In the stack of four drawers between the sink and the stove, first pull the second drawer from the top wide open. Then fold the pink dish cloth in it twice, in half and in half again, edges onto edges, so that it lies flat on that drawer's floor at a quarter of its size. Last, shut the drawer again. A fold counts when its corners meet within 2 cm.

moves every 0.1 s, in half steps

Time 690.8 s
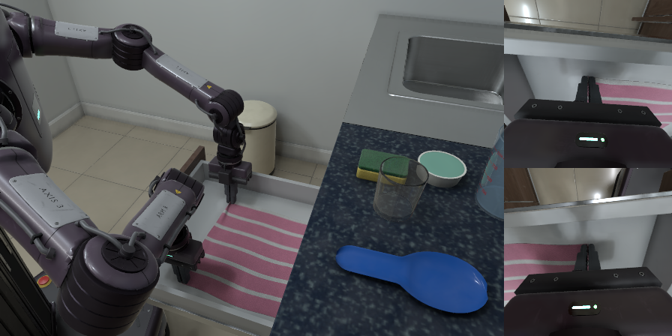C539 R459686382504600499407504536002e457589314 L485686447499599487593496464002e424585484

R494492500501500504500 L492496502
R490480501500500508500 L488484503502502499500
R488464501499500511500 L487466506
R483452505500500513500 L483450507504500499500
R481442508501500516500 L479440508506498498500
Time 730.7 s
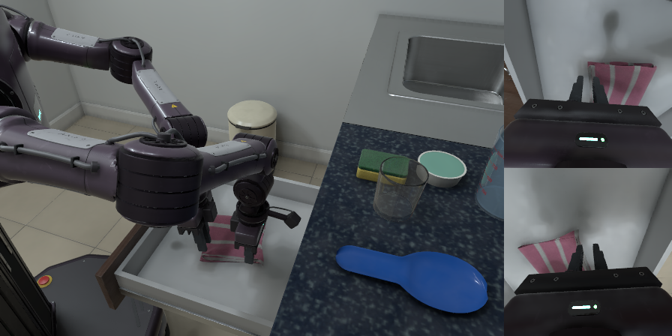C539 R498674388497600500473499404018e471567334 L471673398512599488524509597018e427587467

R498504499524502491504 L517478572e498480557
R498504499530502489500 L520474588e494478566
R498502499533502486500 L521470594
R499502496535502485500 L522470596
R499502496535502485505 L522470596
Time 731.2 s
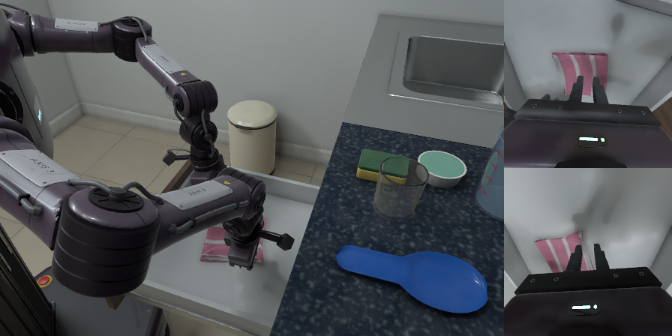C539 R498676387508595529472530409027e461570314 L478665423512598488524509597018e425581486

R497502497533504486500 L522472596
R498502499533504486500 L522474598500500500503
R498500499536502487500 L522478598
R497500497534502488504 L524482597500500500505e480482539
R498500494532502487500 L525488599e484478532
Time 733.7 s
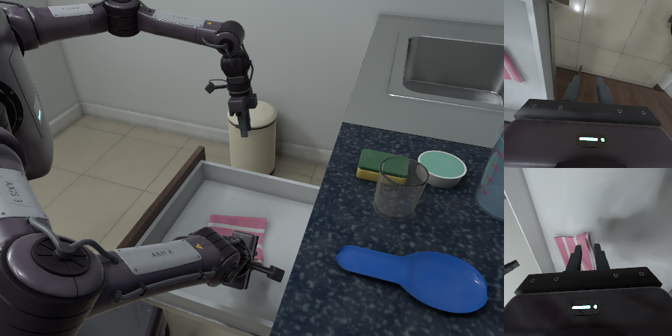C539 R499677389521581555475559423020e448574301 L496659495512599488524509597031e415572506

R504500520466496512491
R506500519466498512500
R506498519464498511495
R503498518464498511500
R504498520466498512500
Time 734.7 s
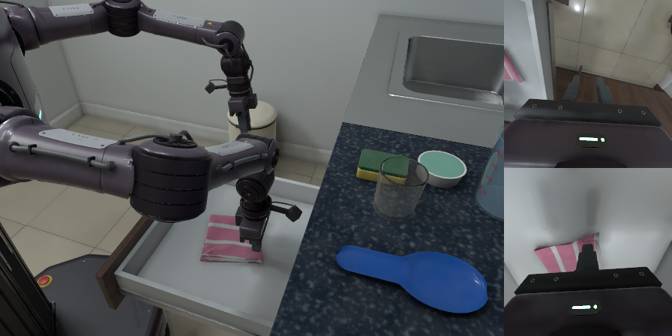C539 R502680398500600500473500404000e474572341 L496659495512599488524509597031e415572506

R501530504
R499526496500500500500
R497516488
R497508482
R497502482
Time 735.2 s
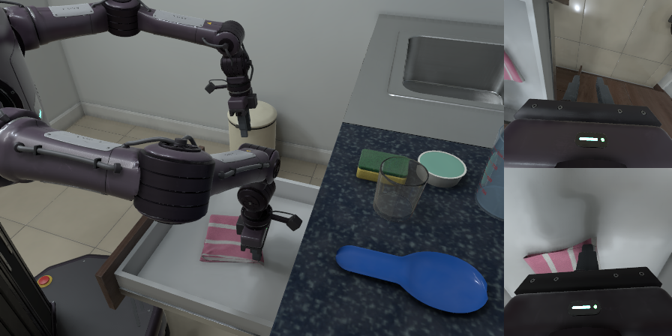C539 R502685396500600500473500404000e473574341 L496659495512599488524509597031e415572506

R496502487
R497502490
R498502494
R497498497
R498490499
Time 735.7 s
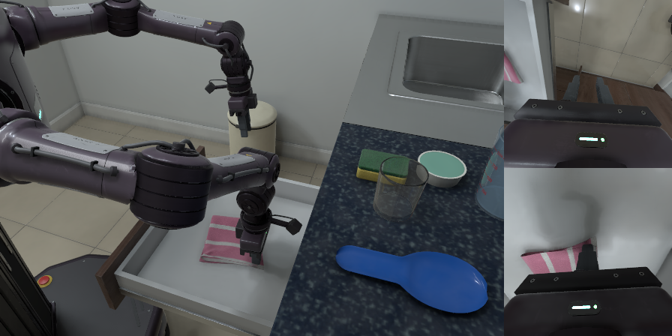C539 R502685394500600500473500404000e473574339 L496659495512599488524509597031e415572506

R498478501
R498464501
R498454501
R498460501
R498472501
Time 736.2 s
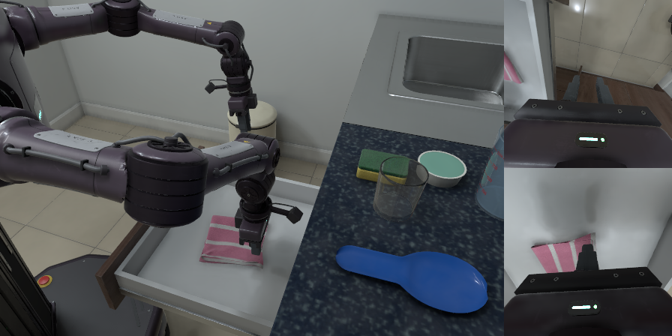C539 R502676394500600500473500404000e472570336 L496659495512599488524509597031e415572506

R498484501
R498494501
hold
hold
R497508497
R494516493
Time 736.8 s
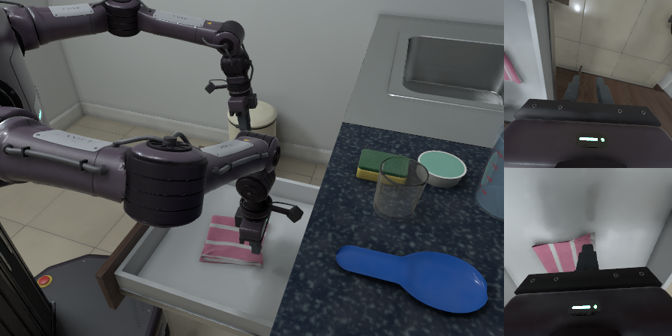C539 R502676393500600500473500404000e472570336 L496659495512599488524509597031e415572506

R493526492
R493530492e502512508
R495524491e502508508
R496518493e502510506
R496514493e502508506
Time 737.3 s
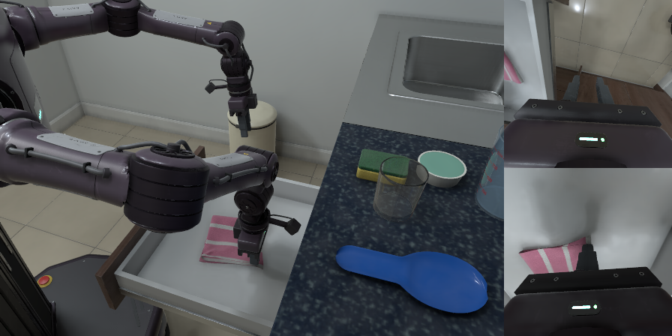C539 R500683391500600500473500404000e472572336 L496659495512599488524509597031e415572506

R496512495
R498510499
R498508499
R498504499
hold
hold
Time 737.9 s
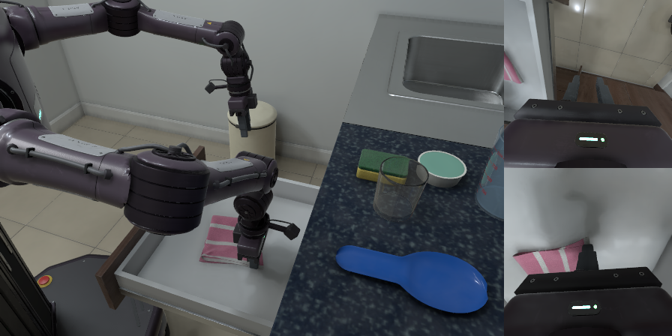C539 R500685391500600500473500404000e472573336 L496659495512599488524509597031e415572506

R498498501
R498490501
R498478501
R498464501
R500456500
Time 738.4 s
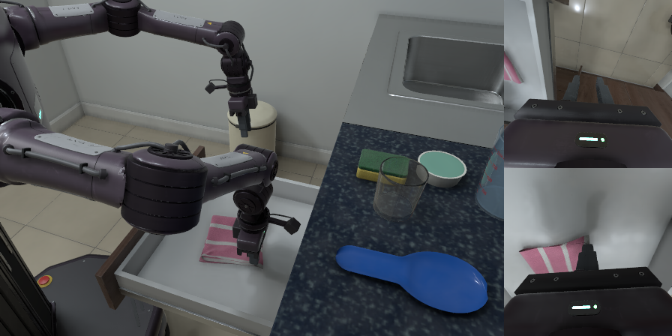C539 R500680391500600500473500404000e472571335 L496659495512599488524509597031e415572506

R498462501
R498472501
R498484499
hold
hold
hold
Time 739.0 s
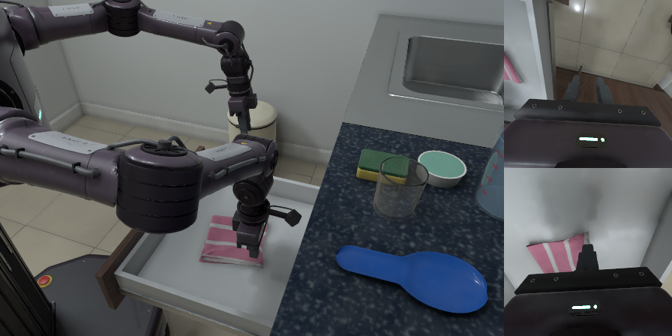C539 R500675391500600500473500404000e471569333 L496659495512599488524509597031e415572506

R498500501500504500500
R500500500500510500500
R500500500500518500500
R500500500498524501510
R502500499498530501507
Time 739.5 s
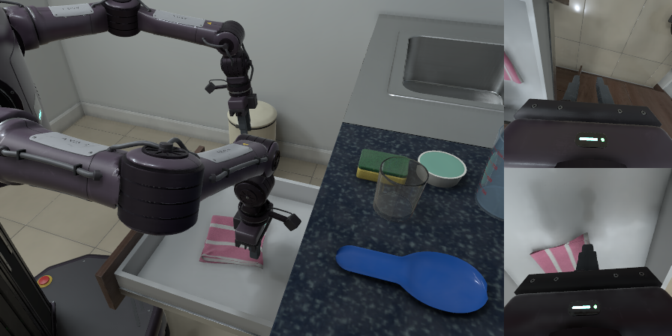C539 R501675391500600499458499409000e471570333 L496659495512599488524509597031e415572506

R502500501500534500508
R504502499501536502500
R504500499499536502505
R502500501498534501500
R502502499500534500505e505502511
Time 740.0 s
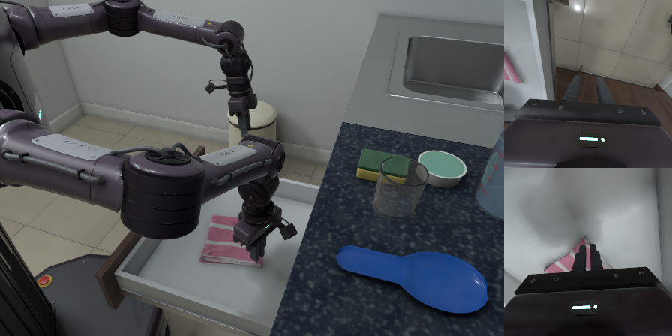C539 R502676390498600499430498429009e471572334 L496659495512599488524509597031e415572506

R502502499500536500500
R502500499498536501500
R502500499499534502500
R502500501501534502504
R502502501500534500500
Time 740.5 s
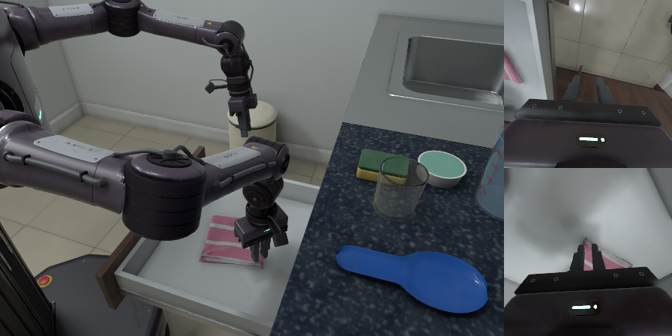C539 R503677390497600500410497456013e471573334 L496659495512599488524509597031e415572506

R502502499498534501500
R502500499498536501500
R502502499500536500504
R502502501500534500500
R502500501499534502500
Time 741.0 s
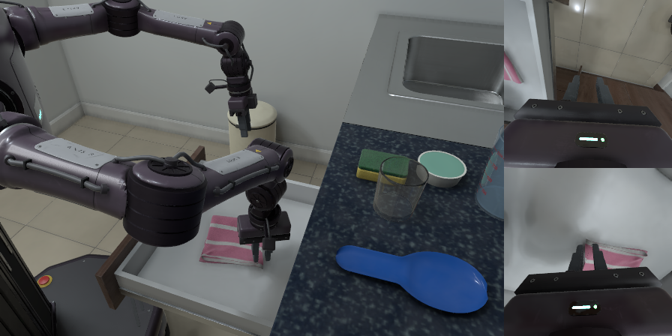C539 R505678390496600500401496489017e471576334 L496659495512599488524509597031e415572506

R502500501499534502500
R502502499500534500503
R502500499500532500500
R502500499500528500500
R500510500498520501500
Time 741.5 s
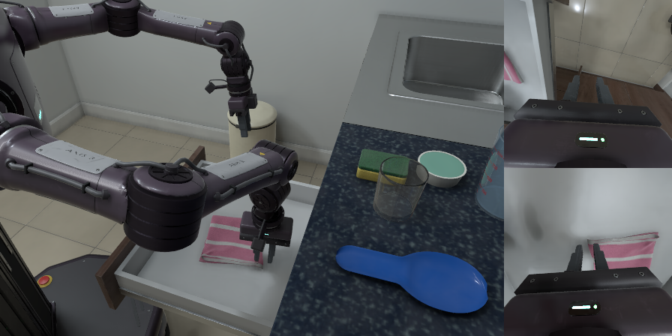C539 R506679390495600501402495519020e471578334 L496659495512599488524509597031e415572506

R500518500500512500500
R500520500
R498522499500500500500
R496520501e505504517
R498514501
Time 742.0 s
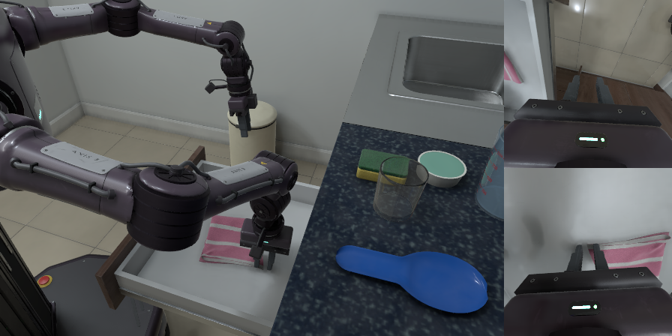C539 R506685390495600501403494522020e471580336 L496659495512599488524509597031e415572506

hold
hold
R498500501500500500494
R498500501
hold
hold
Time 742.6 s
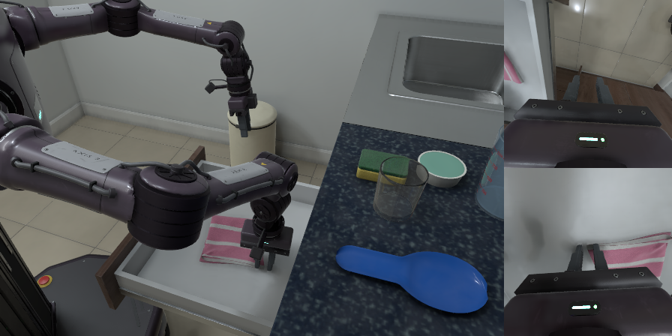C539 R506686390494600501403494522014e471581337 L496659495512599488524509597031e415572506

hold
hold
R498498501499500498494
hold
hold
hold
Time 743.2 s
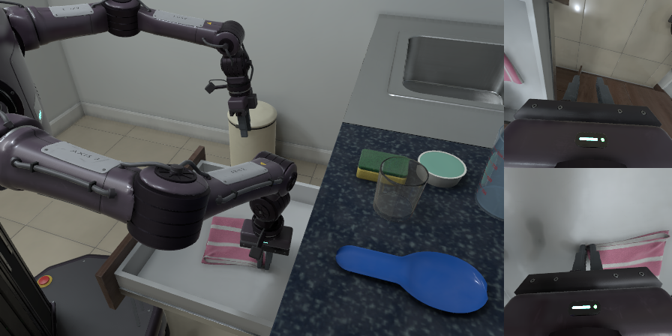C539 R506686390495600501403495522007e471580337 L496659495512599488524509597031e415572506

R498500499500500500495
hold
R499502498
hold
hold
R498498499
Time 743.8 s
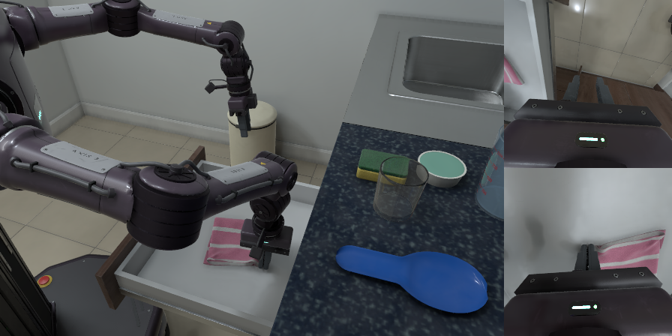C539 R506685390495600501403495522001e471580337 L496659495512599488524509597031e415572506

R498494499500500500516
hold
hold
hold
hold
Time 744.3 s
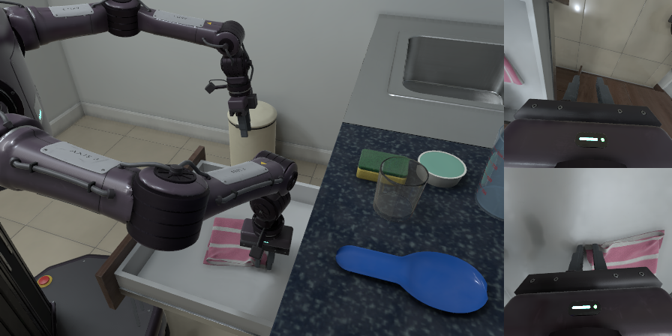C539 R506685390495600501403495522017e471580336 L496659495512599488524509597031e415572506

hold
R498496501
R498488501
R498480501
R498468501
R498458501
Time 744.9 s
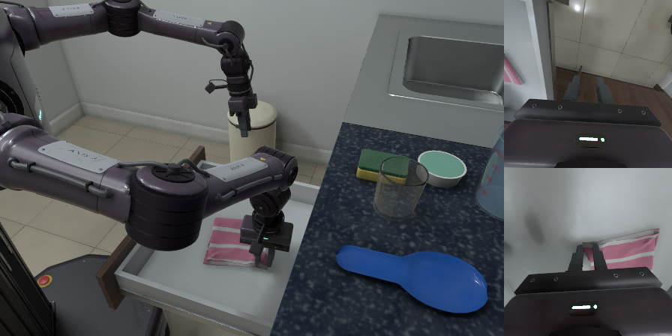C539 R506681390495600501403495522017e471579335 L496659495512599488524509597031e415572506

R500464500
R498476501
R498486501
hold
hold
hold
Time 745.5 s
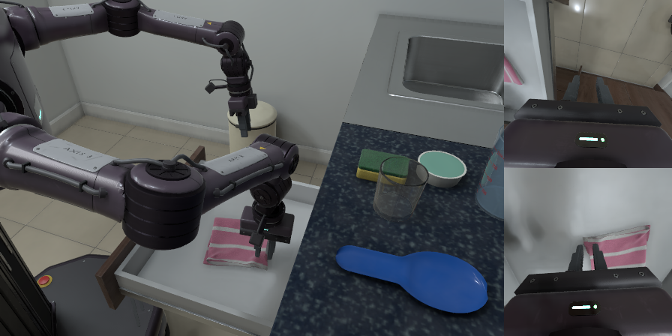C539 R506675390495600501403495522017e471576334 L496659495512599488524509597031e415572506

R498492501e503494510 L496492501e505490494
R498480501e503480510 L496478501e505478494
R498464501e502470508 L496464499e504470493
R496454499e502462506 L496456499e504462493
R498452499e502460506 L496452499e505460494
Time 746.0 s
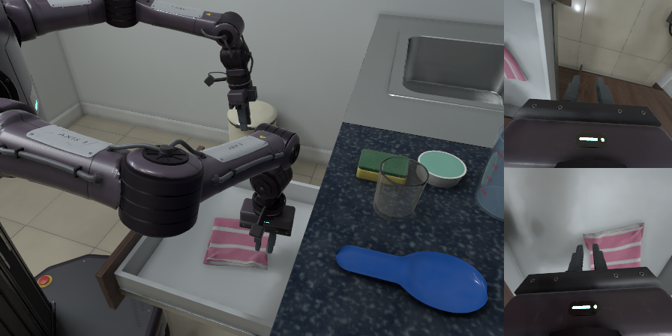C539 R506668390495600501403495522017e471569333 L496652495512599488524509597031e415565507

R498456501e502464508 L498456499e504464493
R498462501e502468508 L498464501e505468490
R498464499e502466508 L498464501e505468490
R498460499e502464508 L496460499e505466494
R498462501e502466508 L496462499e504468493
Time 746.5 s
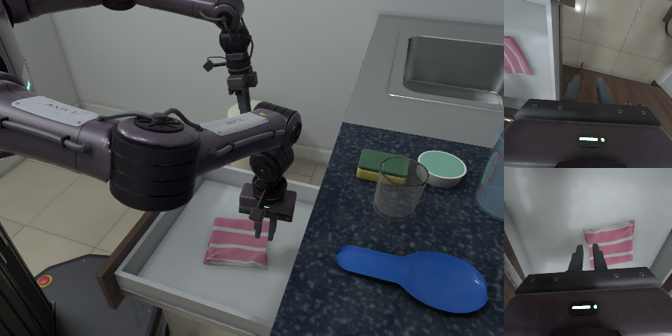C539 R506657390495600501403495522017e471559333 L496641495512599488524509597031e415554507

R498462501e503468510 L496464501e506466492
R496462501e503466510 L496464501e506466492
R496460501e502464508 L498460499e506466492
R498466501e503468510 L496466499e504468493
R498466501e503470510 L496466499e504470493
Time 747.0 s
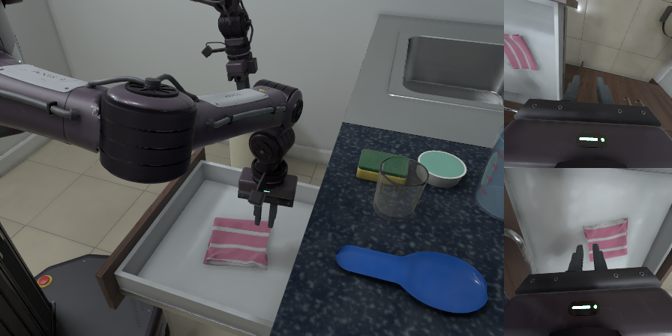C539 R506647390495600501403495522017e471549333 L496631495512599488524509597031e415544507

R498466501e502470508 L496466501e506470492
R498468501e503470510 L496470501e505470490
R498478499e503474512 L496480501e507476490
hold
L496498499
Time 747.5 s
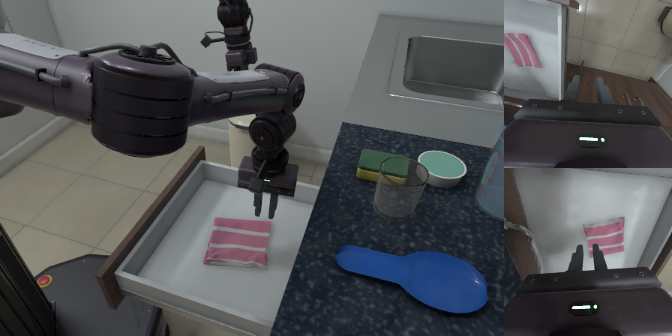C539 R506641390495600501403495522017e471542334 L496625495512599488524509597031e415537506

hold
hold
hold
R489498505499500496500
R478500511499498490505
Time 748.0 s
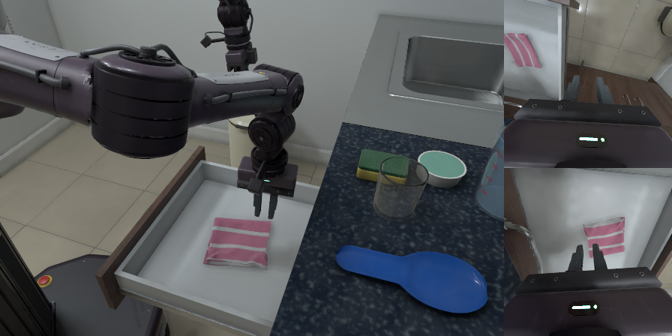C539 R505641391496600501403496522017e471542333 L496625495512599488524509597031e415537507

R461504518501496481500
R447506524502496472509
R436506531503496468500
R431506535503494466503
R427506536502494464500
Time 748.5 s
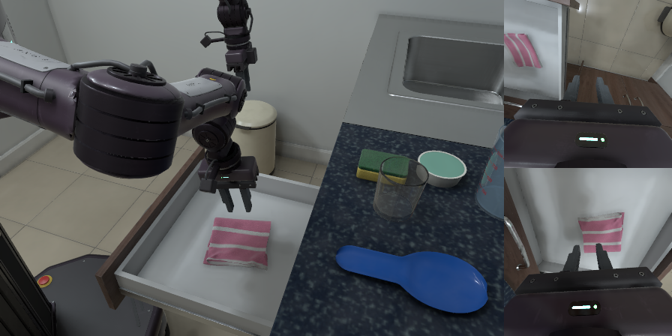C539 R491643398522598503404521518029e468544328 L496625495512599488524509597031e415537507

R433504534501494466500
R458504521500496479500e501532518
R486500508e488542495
Re480544483
Re478544483
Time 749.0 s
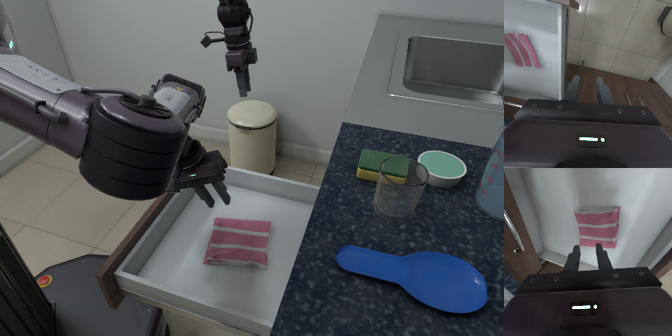C539 R482644402537593504408536515029e467554329 L496625495512599488524509597031e415537506

Re477544486
Re476546488
Re476544490
Re475542493
Re474542495
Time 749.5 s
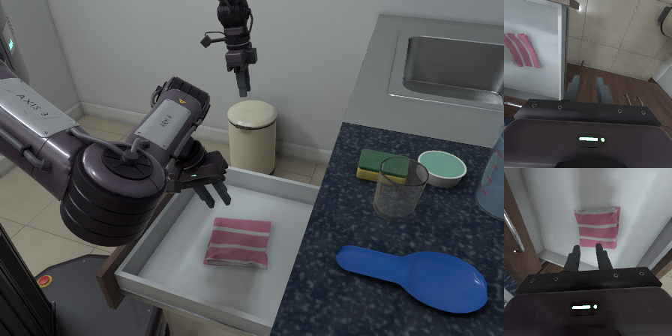C539 R482644402537593504408536515029e460566326 L496625495512599488524509597031e415537506

Re472544498
Re471544500
Re469544501
Re468544503
R483500507500500494503e466544506
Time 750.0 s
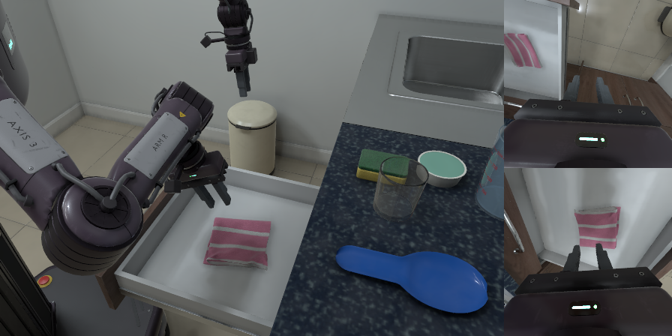C539 R482644402537593504408536515029e451578325 L496625495512599488524509597031e415537506

R451504525500498479500e471540507
R424508541501494468500e482526509
R412508547503494466500e508508519
R409508543501496468500e529502542
R410508543502494470500e531508570
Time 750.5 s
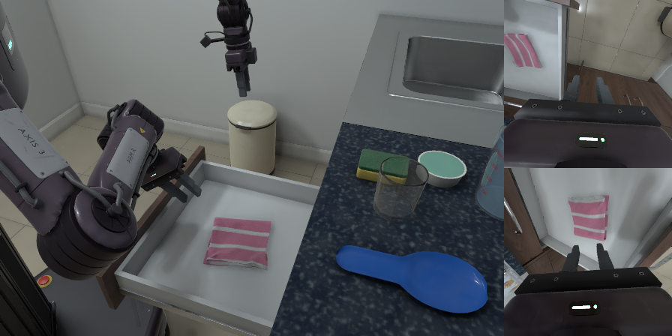C539 R462647412559580507419558513032e449584330 L496625495512599488524509597031e415537506

R411510545501490475500
R408514550501488481500
R406518550500486487500
R406520550502484493500
R412526549501486496503
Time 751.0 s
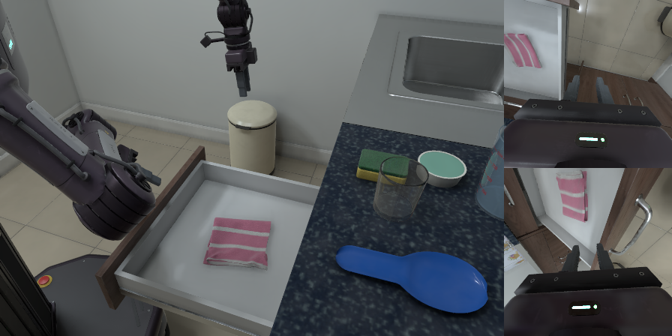C539 R437651426570569516429570505032e448592353 L496625495512599488524509597031e415537506

R431544541498500492500
R452560529497514488508
R473564516498524486500
R490564507498530486511
R496560501499530488500
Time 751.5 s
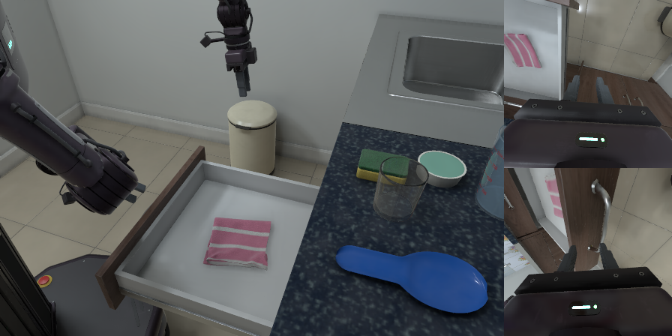C539 R426667433579561503439578512043e434600372 L496625495512599488524509597031e415537506

R496552501499526490500
R496536501498518494500
R498520499499510496500
hold
hold
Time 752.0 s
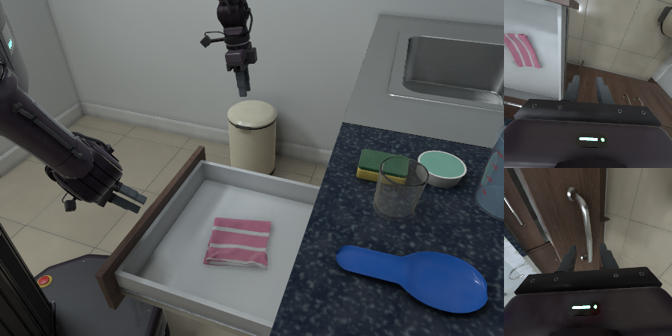C539 R425676433583555490447582520043e426601380 L496625495512599488524509597031e415537506

hold
hold
hold
R501500498
hold
hold
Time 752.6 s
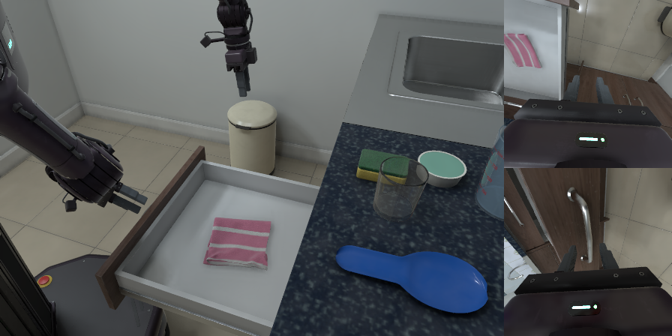C539 R426676433582556491447582520043e427601380 L496625495512599488524509597031e415537506

R505506496
R515512496
R524518495
R530524495502500501500
R526520497
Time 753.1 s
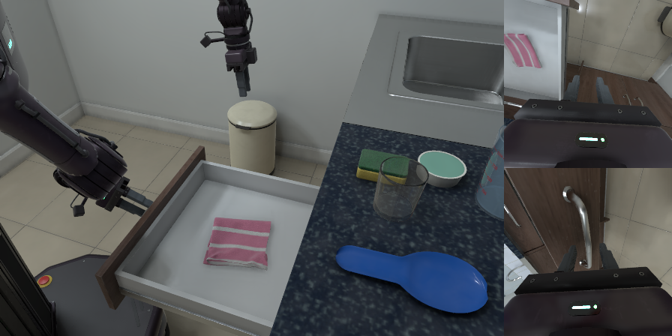C539 R431680433582556491446582520043e429600381 L496625495512599488524509597031e415537506

R517514495
R508506498
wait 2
R499500498500500500460
R499500498500500500460
R499498498500500500460
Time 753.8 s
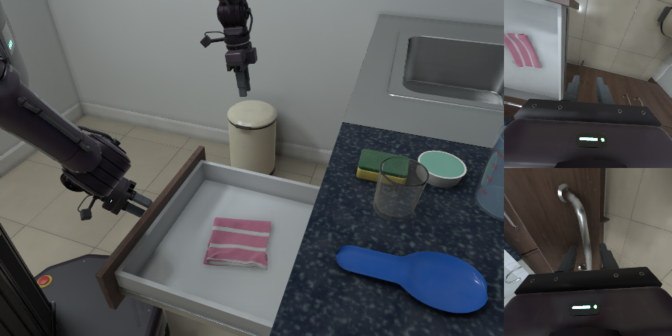C539 R433682432582556491446582521043e430599382 L496625495512599488524509597031e415537506

hold
R499500498500500500463
hold
R499498498
hold
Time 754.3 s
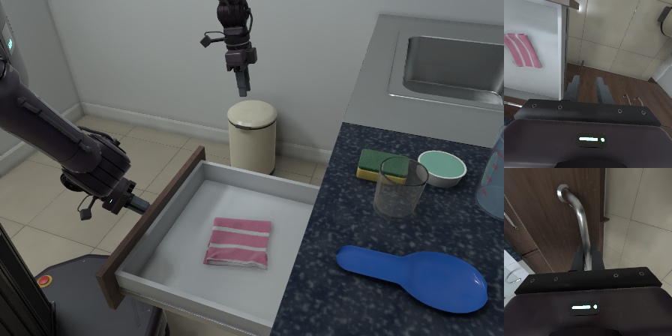C539 R433682432582556491447582522011e430599382 L496625495512599488524509597031e415537506

hold
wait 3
R507498496
R518498491
R541498482
R561498474
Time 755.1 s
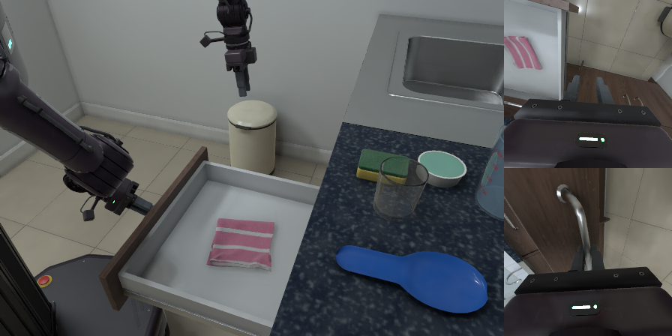C539 R437682431582557491446581522011e433599380 L495625495512599488524509597031e415537506

R582498468
R597500461
R604500457
R608500456e558460483
R608500456
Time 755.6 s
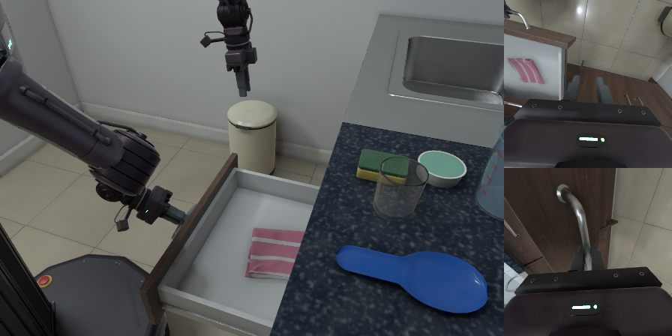C539 R461682421582556491446581522011e448591373 L496625495512599488524509597031e415537506

R608500456
R606500456
R606500456
R606500456
R606500456
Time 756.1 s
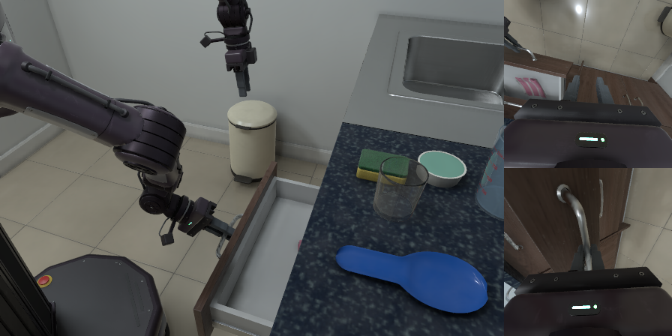C539 R490682411583556492447582522011e460578371 L496625495512599488524509597031e415537506

R604502457
R604502457
R600502458e514480483
R599502461e508492471
R595502462e503504468
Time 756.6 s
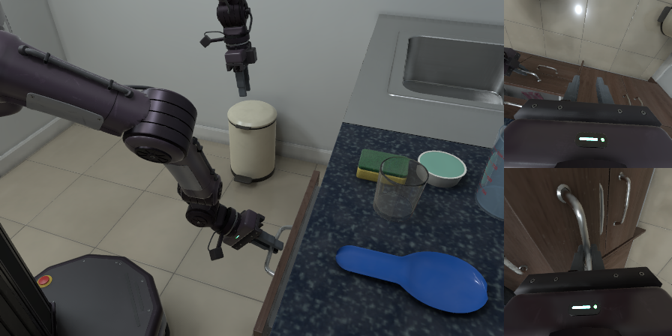C539 R519682400583556491447582522011e466570367 L496625495512599488524509597031e415537506

R589502463e497512470
R573502470e491516478
R554502478e489518484
R532502487e491514492
R518502491e493512498
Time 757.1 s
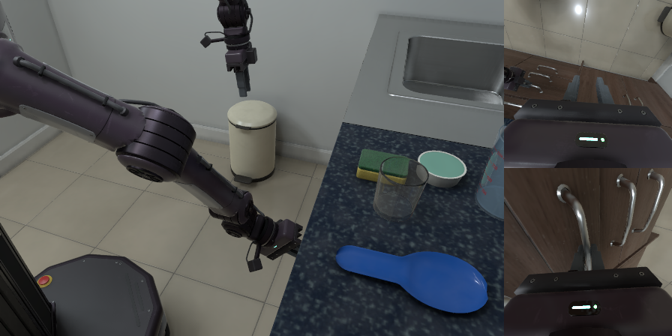C539 R538682392583556491447582522011e465573360 L496625495512599488524509597031e415537506

R513502494e492510500
R507502496e492510502
R501502498
R503502497
R505502496
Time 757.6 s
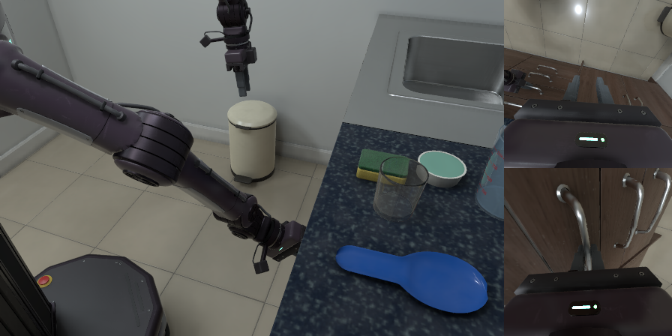C539 R541682391582556491447582522011e464575359 L495625495512599488524509597031e415537506

hold
hold
R501502498496498501534
R498500499
R492496500
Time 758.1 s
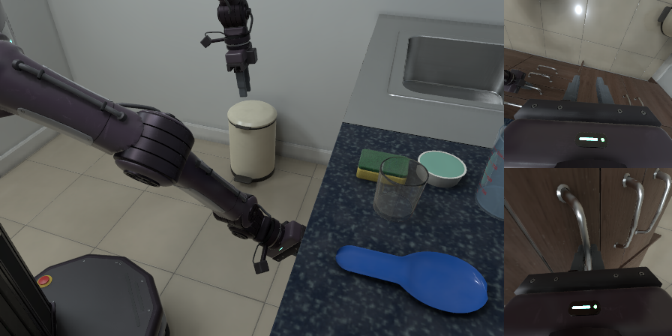C539 R541682391582556491447582522011e464574359 L496625495512599488524509597031e415537506

R482490501
R463476502
R447464505498500501500
R440458507
R434454509
